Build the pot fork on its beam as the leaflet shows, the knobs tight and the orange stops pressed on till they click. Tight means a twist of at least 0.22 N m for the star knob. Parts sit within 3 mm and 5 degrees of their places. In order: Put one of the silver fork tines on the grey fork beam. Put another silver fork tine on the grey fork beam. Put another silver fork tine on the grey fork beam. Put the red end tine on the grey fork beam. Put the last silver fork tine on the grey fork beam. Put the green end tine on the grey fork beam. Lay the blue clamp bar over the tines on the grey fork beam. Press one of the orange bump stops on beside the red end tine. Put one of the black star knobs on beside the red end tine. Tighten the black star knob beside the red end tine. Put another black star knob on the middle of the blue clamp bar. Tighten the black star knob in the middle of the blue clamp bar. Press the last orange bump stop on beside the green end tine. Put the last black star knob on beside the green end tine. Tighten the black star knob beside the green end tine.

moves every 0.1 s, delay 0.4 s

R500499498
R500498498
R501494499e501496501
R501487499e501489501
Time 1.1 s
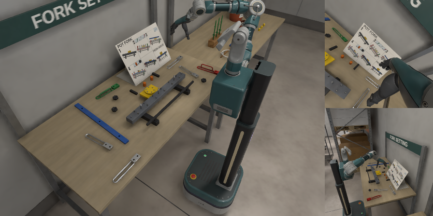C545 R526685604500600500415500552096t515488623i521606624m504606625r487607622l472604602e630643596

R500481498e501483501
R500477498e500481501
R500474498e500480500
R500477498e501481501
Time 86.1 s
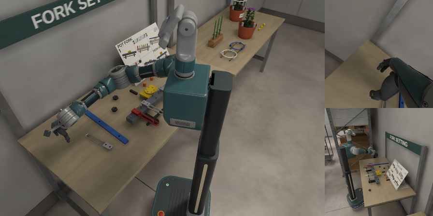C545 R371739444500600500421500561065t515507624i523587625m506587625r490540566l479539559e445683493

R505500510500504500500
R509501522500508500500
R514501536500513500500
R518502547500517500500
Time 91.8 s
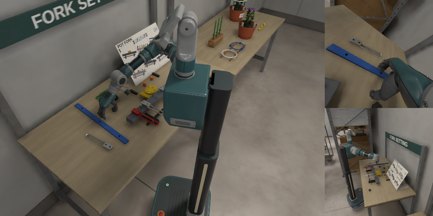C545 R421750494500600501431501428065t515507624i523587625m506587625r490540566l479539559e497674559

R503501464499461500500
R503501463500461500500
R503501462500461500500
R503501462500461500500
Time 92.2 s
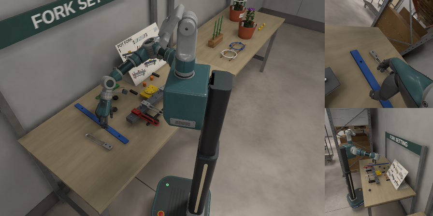C545 R422750478500600501482501402065t515507624i523587625m506587625r490540566l479539559e483678551

R503501463500462500500e464503454
R502500466501464500500e467500453
R502500473501471500500e476500461
R502501481500480500500e485500472
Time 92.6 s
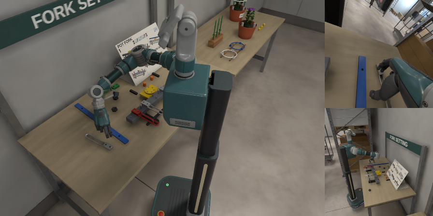C545 R423751463500600500538500408065t515507624i523587625m506587625r490540566l479539559e467682537

R501500490500490500500e493500485
hold
hold
hold
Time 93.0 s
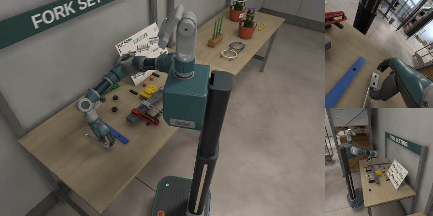C545 R423752449500600501579500438065t515507624i523587625m506587625r490540566l479539559e453683519

R501508499500499501500
R501515499500498501500
R501518500
R500517500
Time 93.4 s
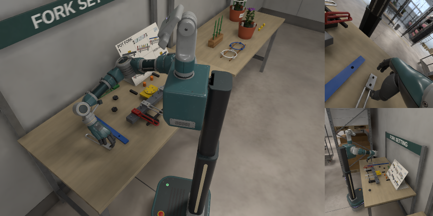C545 R423752447500600500584500446065t515507624i523587625m506587625r490540566l479539559e452683515

R501514499
R501510499
R501506499
hold
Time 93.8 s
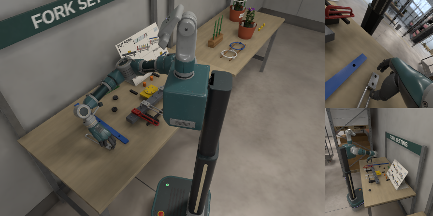C545 R423757447500600500585501447065t515507624i523587625m506587625r490540566l479539559e452685514

hold
Rt500503500i500497500m500497500
Rt500505500i500495500m500495500
Rt500505500i500495500m500495500
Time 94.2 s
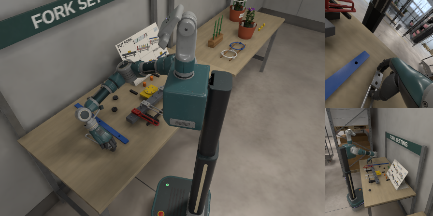C545 R423761447500600500585500447065t515507624i523587625m506587625r490540566l479539559e453688513

Rt500505500i500495500m500495500
Rt500504500i500495500m500495500
Rt500504500i500495500m500495500
Rt500504500i500495500m500495500
Rt500504500i500495500m500495500
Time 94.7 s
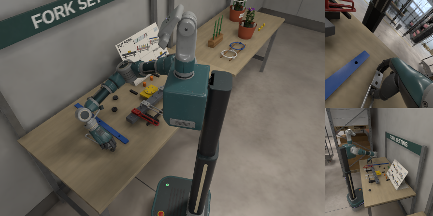C545 R423761447499600500585501447057t515511624i523582625m506583626r490540566l479539559e453688513

Rt500507500i500497500m500496499
Rt501526495i499489498m500489496r500500497l500501498
Rt503542487i498481495m500481493l500500497
Rt504546483i498478494m499479492r500500497l501500497
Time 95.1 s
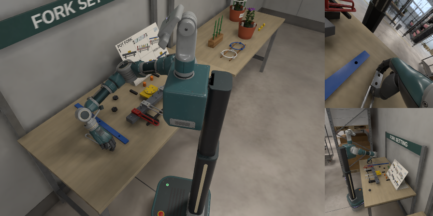C545 R423761447499600500585501447048t515514624i523577625m506577626r490540566l479539559e453688513

Rt505546482i498475493m499476491r500500497l501501497
Rr500500497l501501498
Rr500500497l500500498
R501498499r500500497l500500498
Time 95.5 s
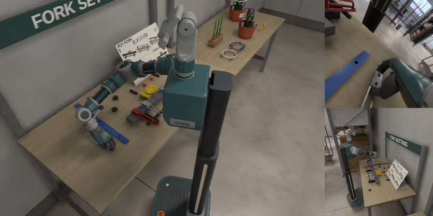C545 R423761447499600500585501447044t515517624i523576625m507576625r490540564l479539557e453688513

R501492499
R501483499r500501497l500501498
R501472499e497484507
R502463499e496479508
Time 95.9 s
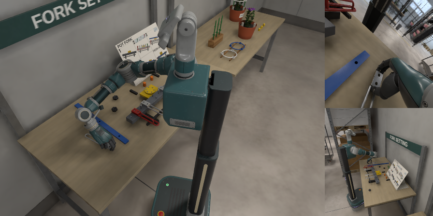C545 R423761447499600500585501447043t515517624i524575625m506576625r490540560l479540554e453688513

R501456499r499501499l500501499e496478508
R501454498e497478508
R501462498
R501474499r500501499
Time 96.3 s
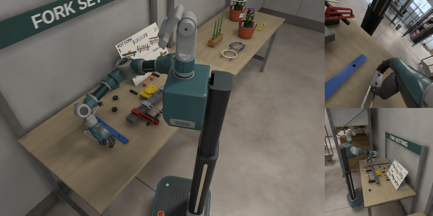C545 R423753447499600500585501447043t515517624i524575625m506576625r490541557l479541552e452684515

R500487499
hold
hold
hold
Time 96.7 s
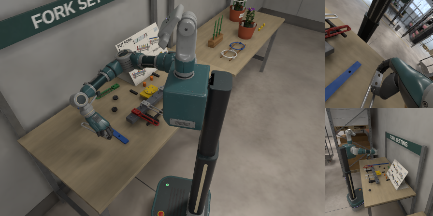C545 R424735447499600500585501447043t515517624i524575625m506576625r490542557l478542551e451674519

R502499499
hold
B497502496
B489507484
B478516466
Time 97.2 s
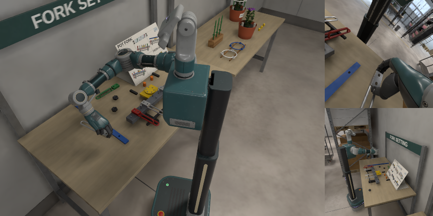C545 R423734447500600500585501447043t515517624i524575625m506576625r490542556l478542551e451674519

B468524449
B461530438
B457533433
B457533433
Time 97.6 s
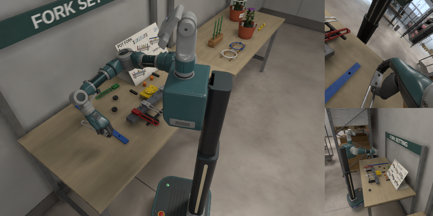C545 R424734448500600500584500446043t515517624i524575625m506576625r490542556l478542551e453674519

B461530438
B468525448
B478518462
B489509480
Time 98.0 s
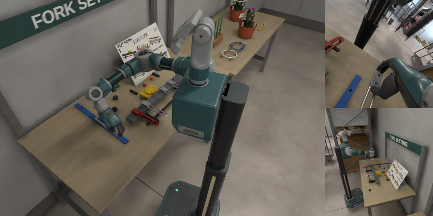C545 R443734450499600500572501430043t515517624i524575625m506576625r490542556l478542551e488674513

hold
hold
R500500500
hold
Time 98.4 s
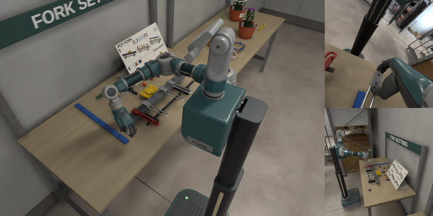C545 R455734450499600500562501422043t515517624i524575625m506576625r490542556l478542551e504674508

hold
hold
hold
hold
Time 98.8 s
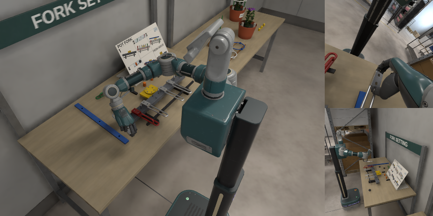C545 R455734451500600500561500421043t515517624i524575625m506576625r490542556l478542551e505674508

R504497507500507500500t506546482m499476492r500501500
R507494517500515500500
R512491530500524500500
R515489538500531500500
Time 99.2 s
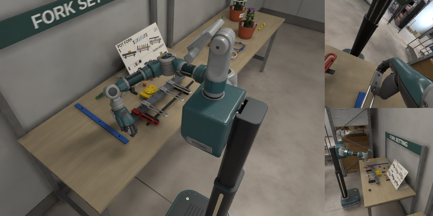C545 R455734450500600500561501421043t515517624i524575625m506576625r490542556l478542551e505674508

R518488544500536500500e557490534
R519487546500538500500e561487530
R519487547500539500500e563489524
R518487547500539500500e563489518
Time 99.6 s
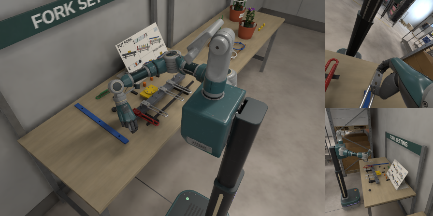C545 R458732457500600500544500410043t517517625i524575625m506575625r490543556l478542551e514673515

R518488548500539500500e560488512
R518488548501538500500e558487507
R518487548501538500500e555489502
R518487547500539500500e553487499
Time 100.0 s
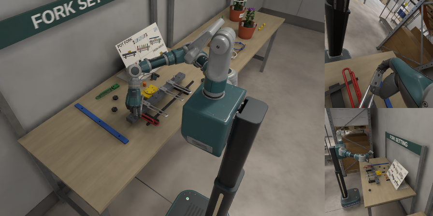C545 R466727477500600500491500400043t517517625i524575625m506575625r490543556l478542551e540669528

R519488547500539500500
R518489547500539500500t503546481m499478492
R516493543500539500500
R514500537501539500500
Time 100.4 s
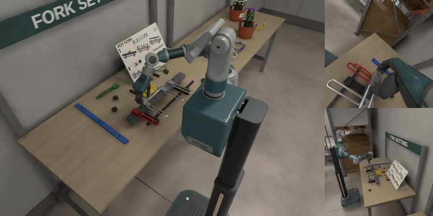C545 R473722499500600500438500421043t517517625i524575625m506575625r490543556l478542551e565664531

R511509530501539499500
R509517524500539499500
R507528516500539500500
R504535510501538500500
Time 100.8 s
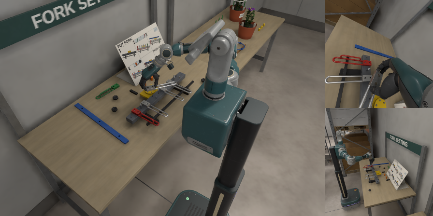C545 R481718519500600499405500468043t517517625i524575625m506575625r490543556l478542551e584660529

R501536503501533500500
R499533499501527500500t502546482
R500527497501517500500e486507503
R500519498500508499500
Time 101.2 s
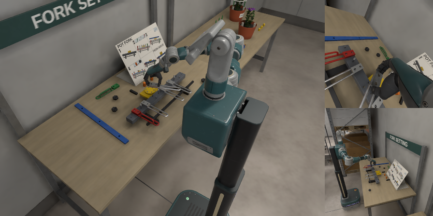C545 R485725530500600499403500525043t517517624i524575625m506575625r490543556l478542551e590661527

R501510499
hold
R500499498
hold
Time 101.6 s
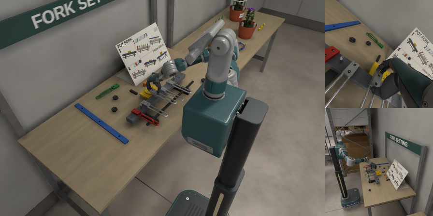C545 R485739531499600500420500560043t516517624i524575625m506575625r490543556l478542551e584665528

hold
hold
R500499498
hold
